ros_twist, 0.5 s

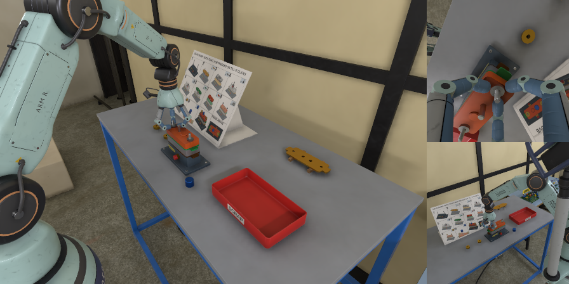R 431 331 103, 0 0 -100, 97 23 0, 26, tips 0 -21 132, 18 11 133, -18 11 132. Base. Camera 185 -496 568, 37 76 -53, 89 -46 -4

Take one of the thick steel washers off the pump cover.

twist: {linear: {x: 0.000, y: 0.000, z: 0.001}, angular: {x: 0.00, y: 0.00, z: 0.00}}
gripper: {position: 0.017}
thumb: {thumb_x: 0.000, thumb_y: 0.006, thumb_z: -0.005}
index: {index_x: -0.004, index_y: -0.004, index_z: -0.006}
middle: {middle_x: 0.010, middle_y: -0.008, middle_z: -0.006}
cmd_vel: {linear: {x: 0.000, y: 0.000}, angular: {z: 0.000}}
